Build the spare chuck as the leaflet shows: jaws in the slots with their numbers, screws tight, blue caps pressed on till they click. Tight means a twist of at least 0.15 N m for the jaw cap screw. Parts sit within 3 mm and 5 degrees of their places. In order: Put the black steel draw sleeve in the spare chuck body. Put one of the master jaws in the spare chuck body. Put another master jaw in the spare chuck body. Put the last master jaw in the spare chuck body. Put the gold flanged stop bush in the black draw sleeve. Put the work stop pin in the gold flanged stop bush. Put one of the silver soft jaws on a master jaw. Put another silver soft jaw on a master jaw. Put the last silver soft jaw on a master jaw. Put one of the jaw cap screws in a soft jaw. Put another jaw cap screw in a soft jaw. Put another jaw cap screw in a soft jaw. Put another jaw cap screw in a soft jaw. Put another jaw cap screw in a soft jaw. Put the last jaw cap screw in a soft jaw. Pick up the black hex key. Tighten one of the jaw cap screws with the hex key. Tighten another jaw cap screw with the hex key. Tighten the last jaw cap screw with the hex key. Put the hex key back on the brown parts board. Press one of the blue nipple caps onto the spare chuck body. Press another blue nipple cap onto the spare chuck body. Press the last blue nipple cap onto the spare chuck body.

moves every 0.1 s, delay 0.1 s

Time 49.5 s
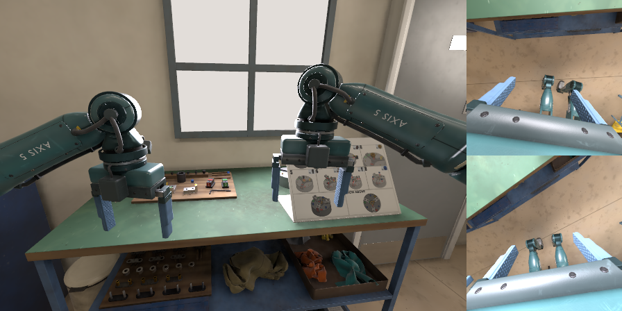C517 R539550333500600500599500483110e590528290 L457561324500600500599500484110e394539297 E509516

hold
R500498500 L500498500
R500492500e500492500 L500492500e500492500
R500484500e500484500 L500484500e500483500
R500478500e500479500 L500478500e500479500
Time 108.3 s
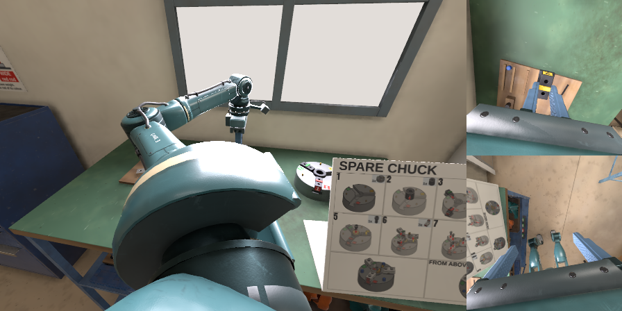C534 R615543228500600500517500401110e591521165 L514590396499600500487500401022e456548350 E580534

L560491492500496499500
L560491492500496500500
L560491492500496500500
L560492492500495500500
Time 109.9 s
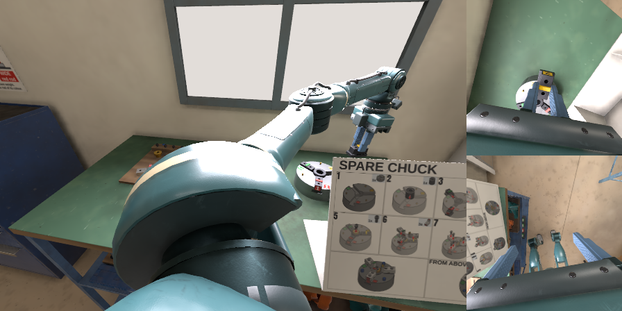C534 R615543228500600500517500401110e591521165 L610590382499600499510499401022e545539345 E580534

L499550503
L499539502
L499524500
L499512500
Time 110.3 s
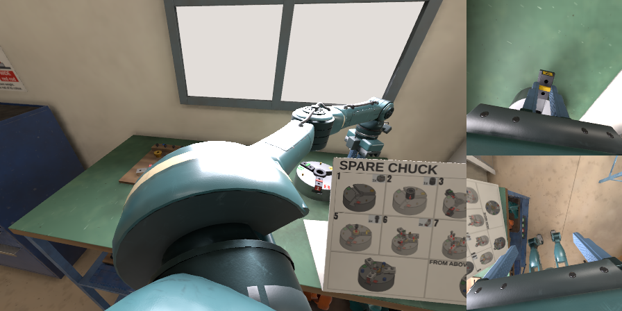C534 R615543228500600500517500401110e591521165 L610608382499600500510500401022e545548345 E580534

L499504501
hold
hold
L500499500
hold
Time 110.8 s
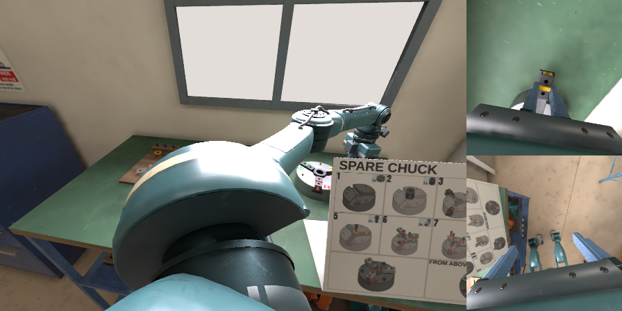C534 R615543228500600500517500401110e591521165 L610609383499600500510500401022e545549345 E580534

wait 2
L496499499500501500500
L492498498500503499500
L491498498500503499500
L493499498500502500500
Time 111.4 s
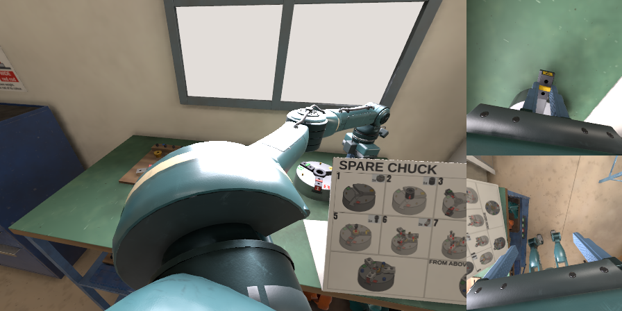C534 R615543228500600500517500401110e591521165 L608609382500600500507500400022e540549349 E580534

L495499498500502500500
L496499499500502500500
hold
L499499498
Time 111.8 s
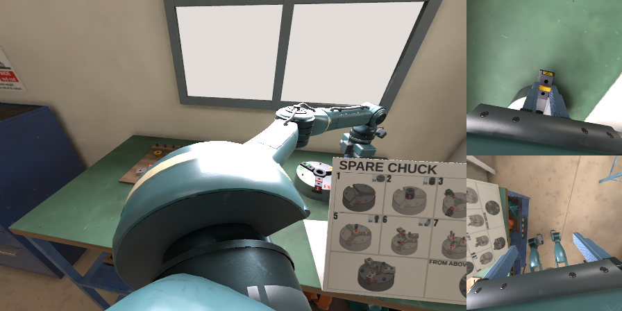C534 R615543228500600500517500401110e591521165 L606609382500600500504500400022e537549351 E580534

L499499497500499500500
L499498498500498500500
L499498499499497500500
L499498500499497500500
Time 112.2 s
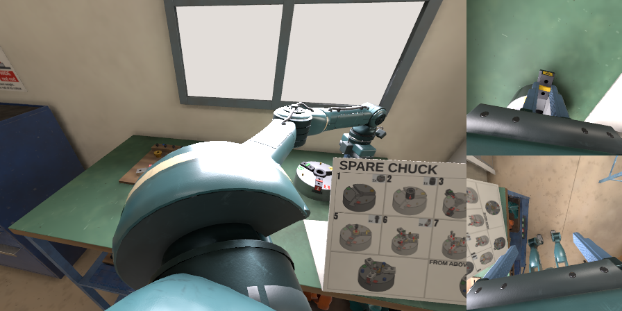C534 R615543228500600500517500401110e591521165 L605609381500600501506501400022e536549351 E580534

L498499500499497500500
L496499500
hold
hold
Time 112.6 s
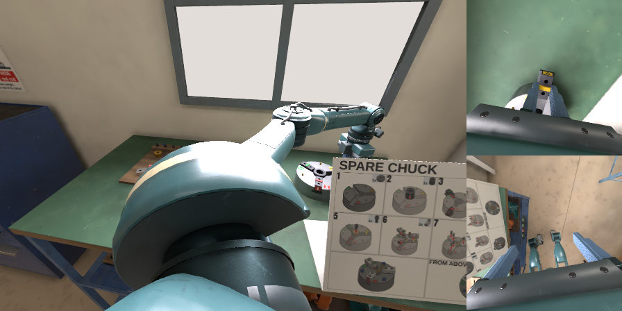C534 R615543228500600500517500401110e591521165 L604609382500600500510500400022e535549352 E580534

hold
hold
L495498500
L489498499
L482499498
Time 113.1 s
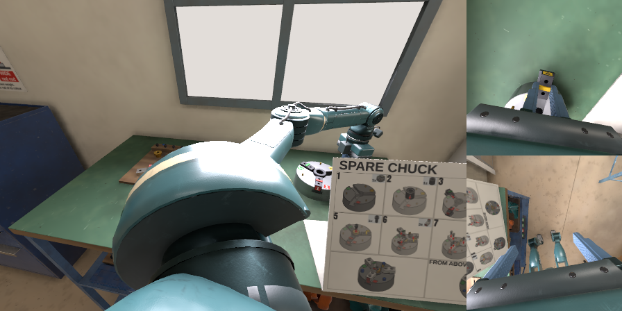C534 R615543228500600500517500401110e591521165 L603609382500600500510500400022e532549353 E580534

L480499497
L482499498
L487499498
L491499498
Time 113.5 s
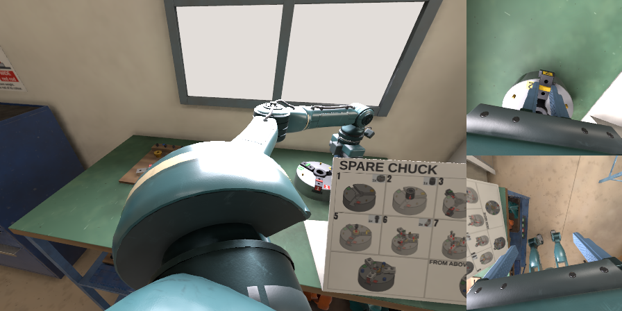C534 R615543228500600500517500401110e591521165 L595609381500600500510500400022e523548357 E580534

L493499499
hold
hold
hold
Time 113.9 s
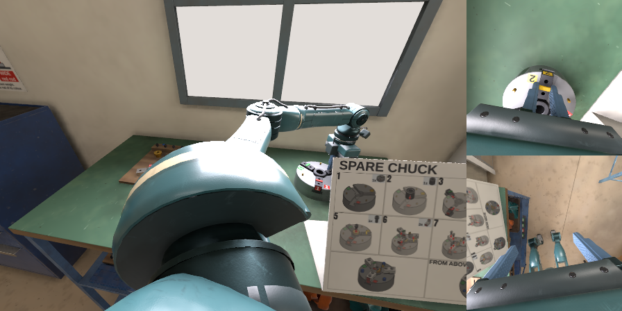C534 R615543228500600500517500401110e591521165 L593609381500600500510500400022e521548358 E580534

L500500499500500500526
hold
hold
hold
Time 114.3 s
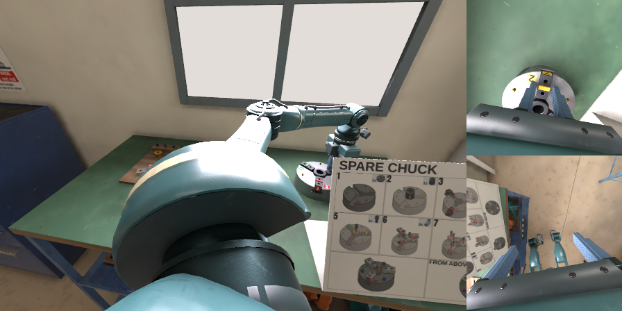C534 R615543228500600500517500401110e591521165 L593609381500600500510500400045e521548358 E580534

hold
hold
L500495501e499495500
L499488501
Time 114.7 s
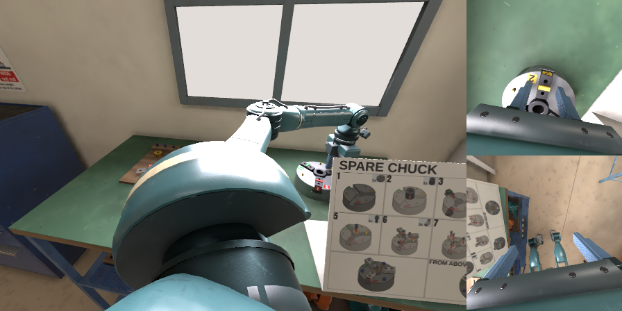C534 R615543228500600500517500401110e591521165 L593609381500600500510500400048e521548358 E580534

L489483504500499500500
L472482510500497500500
L456487516500496500500
L447495519500496500500
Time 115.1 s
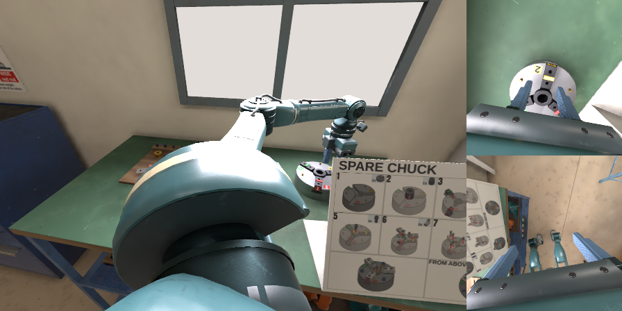C534 R615543228500600500517500401110e591521165 L584602384500600500513500401048e510545361 E580534

L443501520500495501500
L443503520500495501500
L443503520500495500500
L442502520499495500500
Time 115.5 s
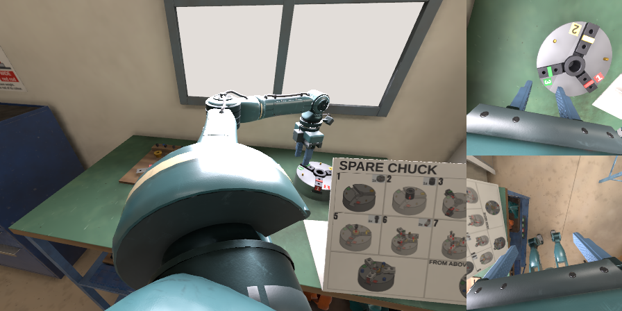C534 R615543228500600500517500401110e591521165 L560602393500600500520500402048e488544362 E580534

L442502520499495500500
Re500501500 L443502520500495500500e462499491
L443502520500495501500
L443502520500495500500
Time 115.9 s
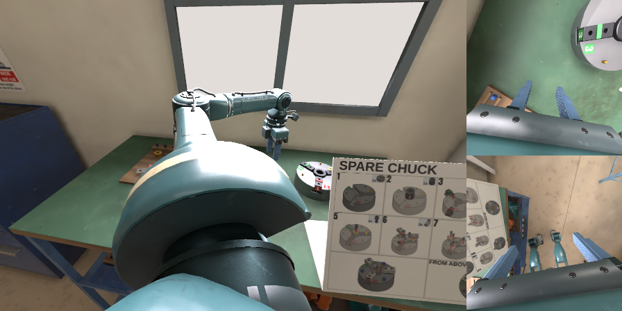C534 R615543228500600500517500401110e591521165 L534603402500600500527500404048e471543358 E580534

L442502521500495500500
L442502521500496501500
L443502521500496501500
L443503520500495500500e482502490
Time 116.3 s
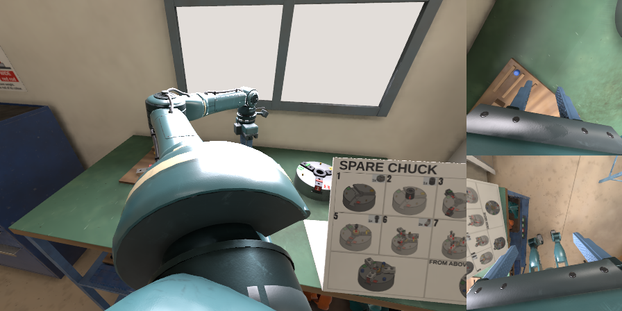C534 R615543228500600500517500401110e591521165 L509603411500600500534500406048e460541353 E580534

L442503520500495500500
L442502521500495500500
L444502521501495501500
L447502519501495501500
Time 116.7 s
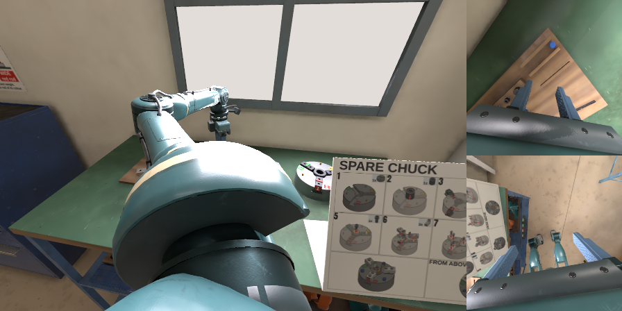C534 R615543228500600500517500401110e591521165 L483604421500600499541499409048e456542351 E580534

L457501515500496500500
L471501510500498500500
L485501506
L495500503
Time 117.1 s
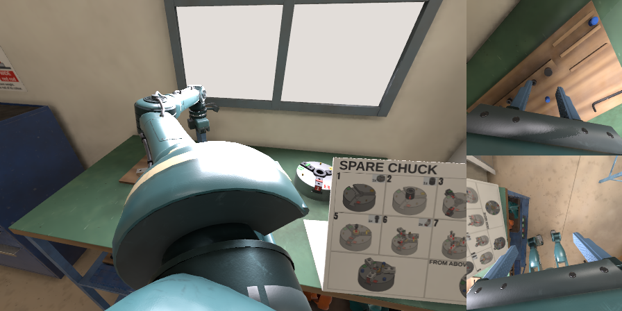C534 R615543228500600500517500401110e591521165 L467605426501600499545499411048e458543352 E580534

hold
hold
B496501503
L500500500500499500500 B484506511
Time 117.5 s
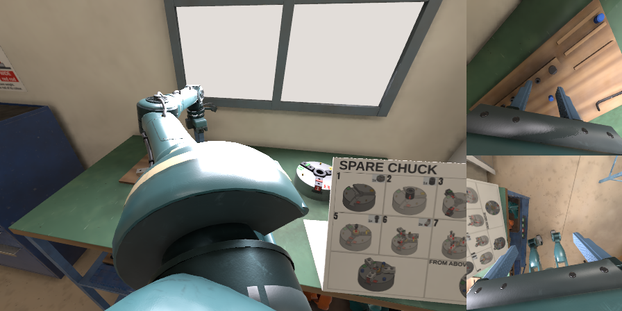C534 R615543228500600500517500401110e590521166 L466605427500600500545500411048e458543352 E580534

B469512521
B458516528
B455517530
B460515527
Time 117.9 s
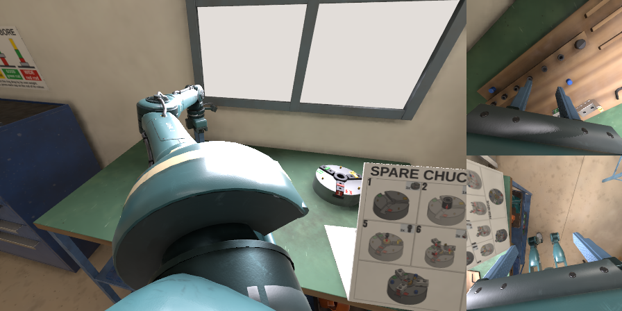C534 R615543228500600500517500401110e589521167 L466605427500600500546500411048e455543352 E580534

B471510520
B487505509
hold
hold
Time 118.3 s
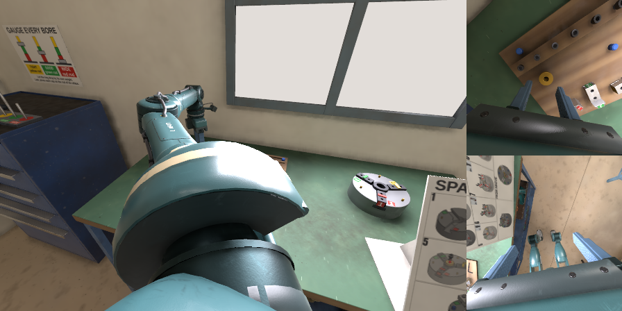C534 R615543228500600500517500401110e592521165 L467605427501600500546499411048e460543352 E580534

hold
hold
hold
hold
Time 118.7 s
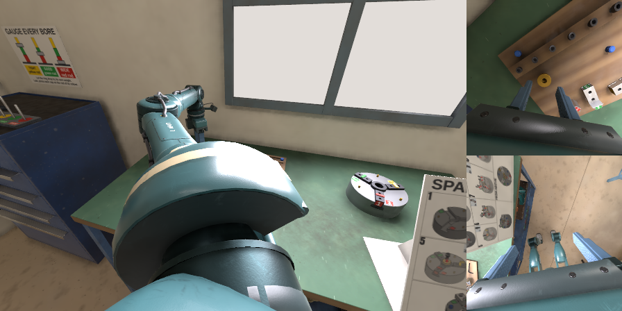C534 R615543228500600500517500401110e591521165 L467605427500600500546500411048e459543352 E580534

hold
hold
L500504500
L499507499500499500500
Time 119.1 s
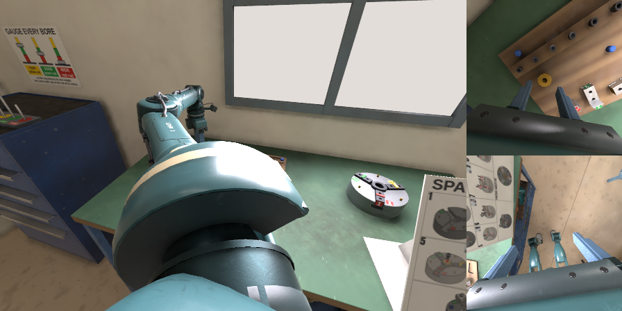C534 R615543228500600500517500401110e591521165 L466606427500600500546500411048e459543352 E580534

L499510499
L500511499500499500500
L501508500
L500504500
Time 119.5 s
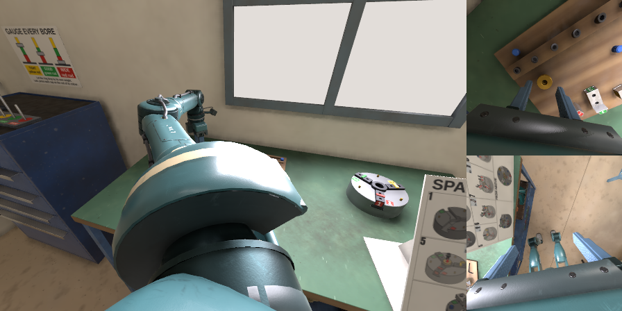C534 R615543228500600500517500401110e591521165 L466610426500600500547500412048e458545352 E580534

hold
hold
L500500500
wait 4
L502500500
hold
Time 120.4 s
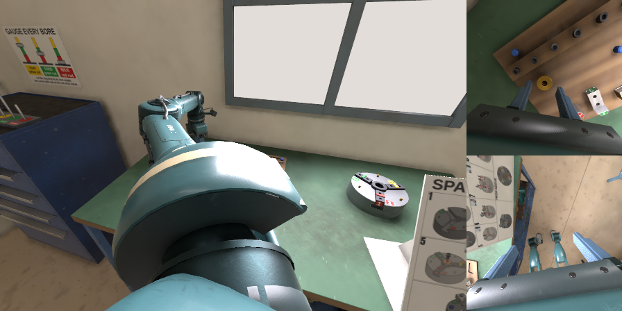C534 R615543228500600500517500401110e591521165 L466610426500600500547500412048e459545352 E580534

hold
hold
L501506500
L502512500
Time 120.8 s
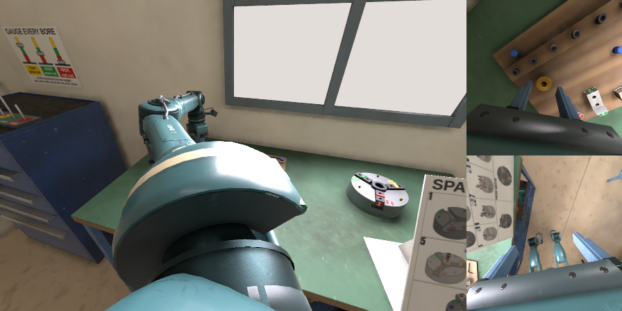C534 R615543228500600500517500401110e591521165 L467611426500600500547500412048e459545352 E580534

L502514501
L500513500
L500508500
hold
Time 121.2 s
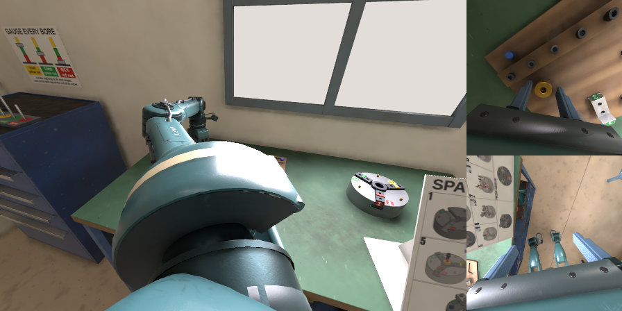C534 R615543228500600500517500401110e591521165 L467616426500600500547500412048e460547353 E580534

hold
hold
L500500500500500500477
hold
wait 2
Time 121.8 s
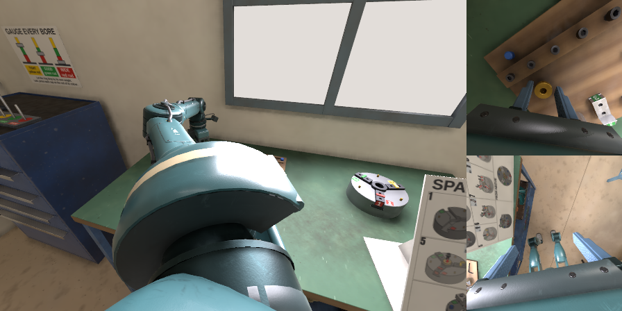C534 R615543228500600500517500401110e591521165 L467616427500600500547500412035e460547353 E580534

hold
hold
L500496500
L500488500
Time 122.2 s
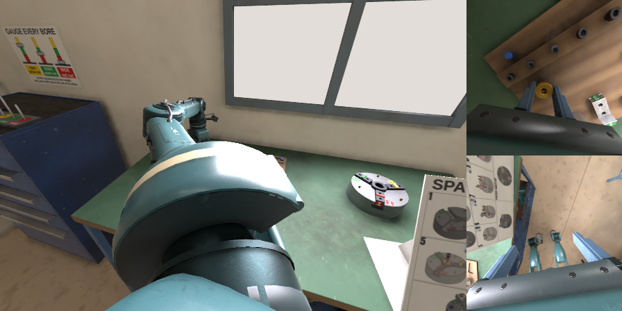C534 R615543228500600500517500401110e591521165 L467615427500600500547500412034e460547353 E580534

L507477497
L519467492
L534471486
L548485481
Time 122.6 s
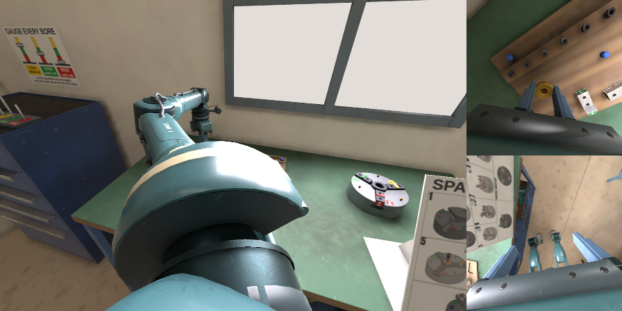C534 R615543228500600500517500401110e591521166 L475604423500600500547500412034e456542350 E580534

L556495479500500500500
L558498478
L559498477
L559498477
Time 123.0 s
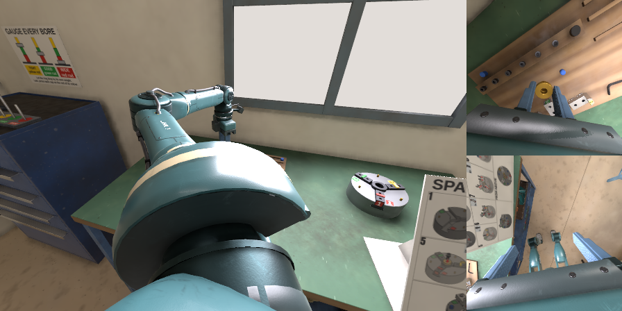C534 R615543228500600500517500401110e591521165 L500603413500600501547501412034e457540351 E580534

L558498478
L558498478
L558498477
L558497477
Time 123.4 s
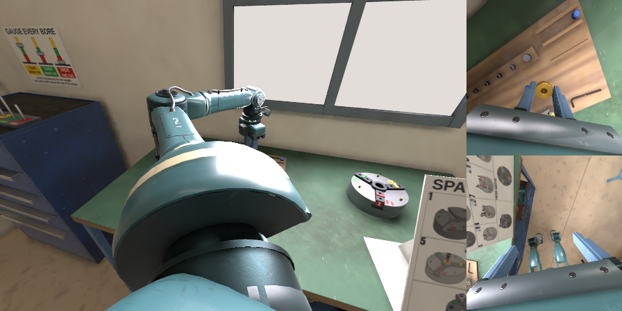C534 R615543228500600500517500401110e591521165 L526602403500600500547501412034e467541356 E580534

L558497478
L558498478
L558498478
L557498478
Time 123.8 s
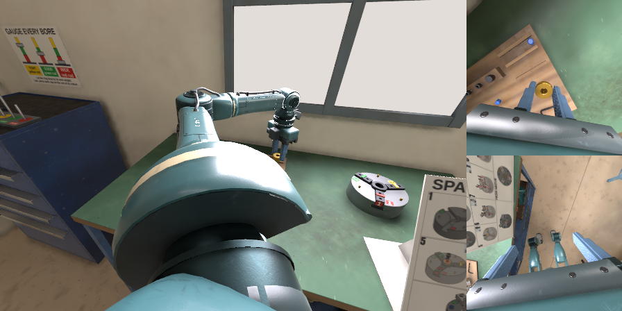C534 R615543228500600500517500401110e591521165 L552601393500600500547501412034e483543361 E580534

L557497478
L558498478
L558498478500500500500e551502499
L558498478e553498495
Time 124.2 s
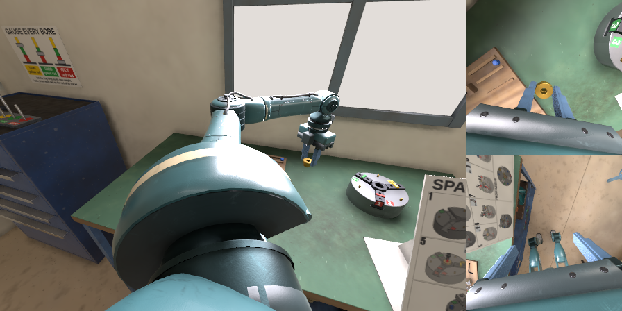C534 R615543228500600500517500401110e591521165 L580601382499600500547500412034e505546362 E580534

L558496478e555499490
L558497478
L558498478
L558498478
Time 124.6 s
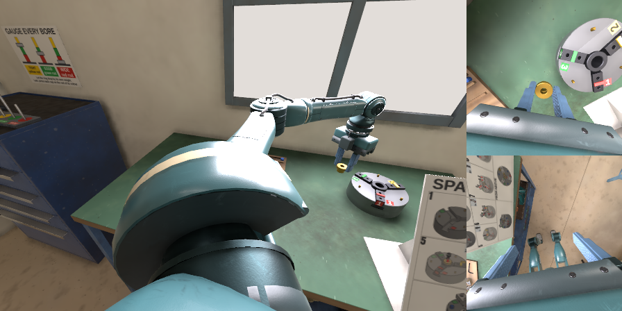C534 R615543228500600500517500401110e591521165 L602599373499600500547500412034e530546355 E580534

L554498479
L546498482
L534500488
L519504494
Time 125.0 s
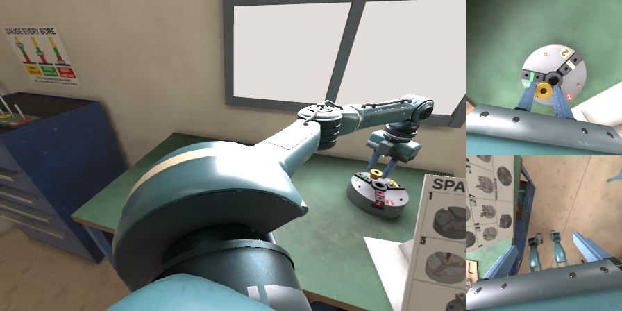C534 R615543228500600500517500401110e591521166 L622599365499600500547500412034e552545339 E580534

L508505499
L502504501
hold
hold
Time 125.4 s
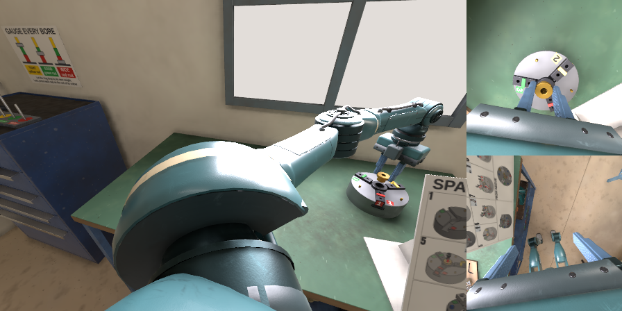C534 R615543228500600500517500401110e591521165 L624601364499600500547501412034e555546336 E580534

hold
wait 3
L498500495
L496501491
L497502494
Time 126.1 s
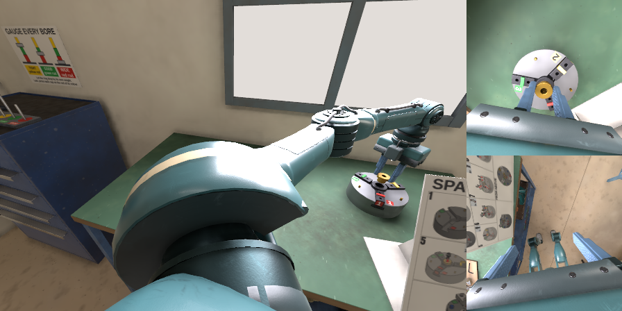C534 R615543228500600500517500401110e591521165 L624601363499600501547501412034e552546339 E580534

L499503498
L500505499
L500507500
L500509501
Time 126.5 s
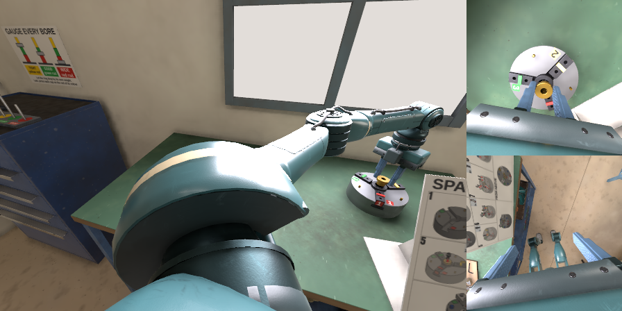C534 R615543228500600500517500401110e591521165 L623603362499600500547501412034e552547339 E580534

L500511500
L500509500
L500505500
L500502500
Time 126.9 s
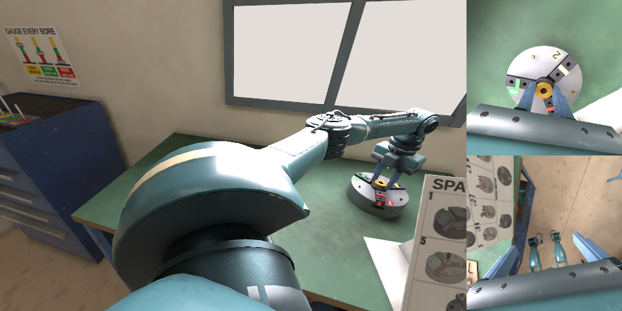C534 R615543228500600500517500401110e591521165 L623607362499600500547501412034e552549339 E580534

hold
hold
L500501500500500500514
L500501500500500500508
hold
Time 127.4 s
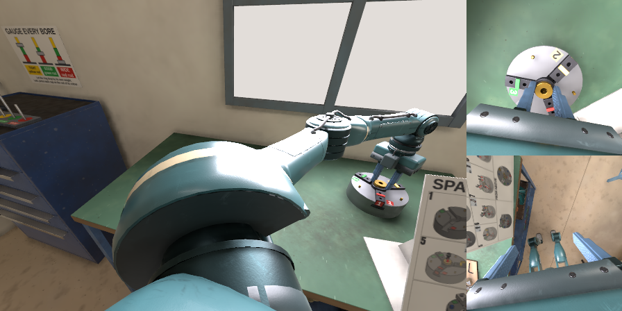C534 R615543228500600500517500401110e591521165 L623607362500600500547500412045e552549339 E580534

hold
L500496500
L500488500
L493479504
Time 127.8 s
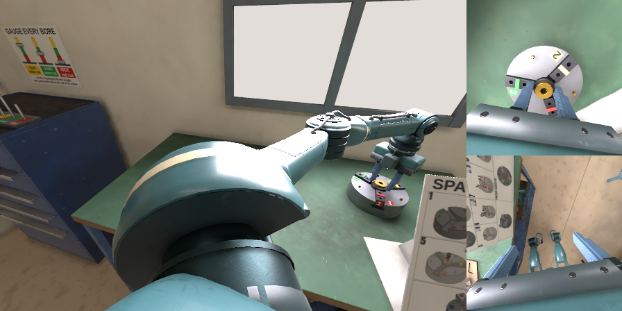C534 R615543228500600500517500401110e591521165 L623606362500600500547500412042e552548339 E580534

L480473511e477485522
L466478520
L454493526
L449503530
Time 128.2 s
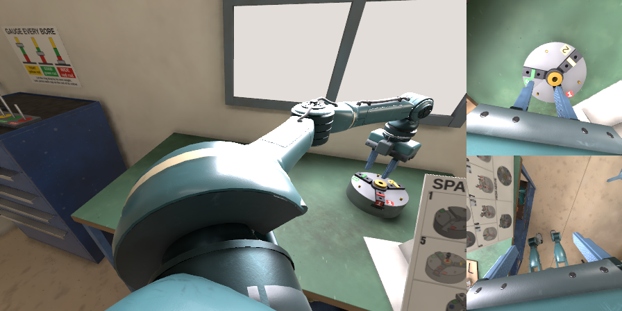C534 R615543228500600500517500401110e591521166 L613596369500600501547501412042e537544351 E580534

L447506531
L448506531
L448505531499501500500
L448505530
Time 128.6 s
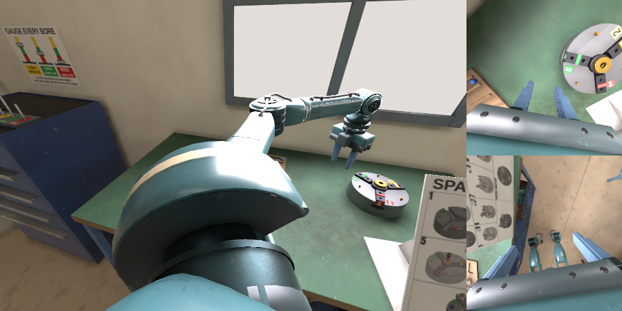C534 R615543228500600500517500401110e591521165 L590599382500600500547500412042e515546360 E580534

L448505531
L448506531
L448506531
L448505531
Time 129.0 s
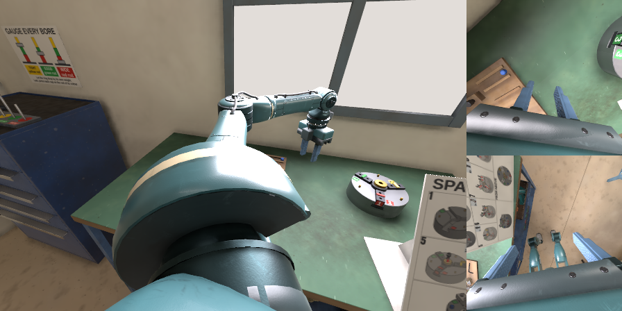C534 R615543228500600500517500401110e591521165 L567601396500600500546500411042e497545362 E580534

L448505531
L448505530
L448505530
L450505530501501500500
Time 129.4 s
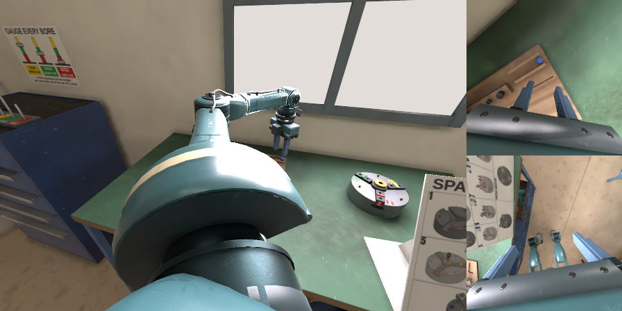C534 R615543228500600500517500401110e591521165 L544603410500600499546500411042e485544361 E580534

L453505529
L462506523
L475507515
L488506507
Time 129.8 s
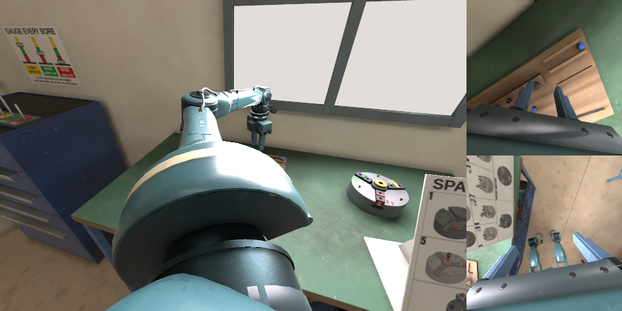C534 R615543228500600500517500401110e591521165 L526606421500600500545500411042e481543360 E580534

L496504503
L499503500
hold
hold
